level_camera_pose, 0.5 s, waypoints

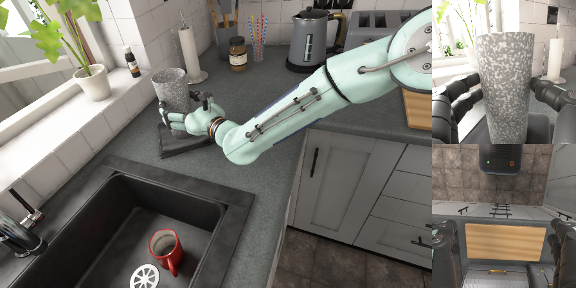R 698 190 350, 0 100 0, -91 0 41, 152, tips 0 -92 177, 15 90 178, -15 90 178. L -164 386 626, -64 1 77, 77 0 64, 77, tips 0 53 177, 15 -47 178, -15 -46 178. Camera 1449, -9 67 74, 99 13 0
R674547338500600500409500541152t500500500i500500500m500500500 L459596406436501577577500564077t500500500i500500500m500500500

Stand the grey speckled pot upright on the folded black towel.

R674547337 L459597406436501577577500564089t500507500i500492500m500492500
